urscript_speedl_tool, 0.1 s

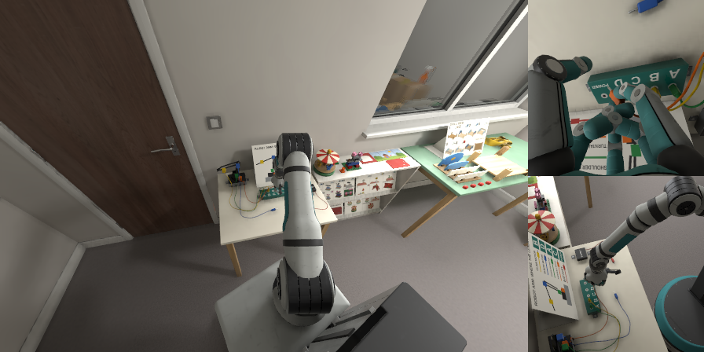R 103 871 748, 6 99 15, -57 -9 82, 47, tips 0 -61 146, 10 -5 147, -12 -18 91, -9 8 147, 14 5 119. Base. Camera 966, 0 71 71, 100 0 0

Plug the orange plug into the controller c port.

speedl(in_tool([0.003, 0.042, 0.017, -0.44, 0.35, 0.31]), a=5)
rq_move(204)
set_thumb([0.000, 0.000, 0.000])
set_index([0.000, 0.000, 0.000])
set_middle([0.000, 0.000, 0.000])
set_ring([0.000, 0.000, 0.000])
set_little([0.000, 0.000, 0.000])
set_base([0.000, 0.000, 0.00])
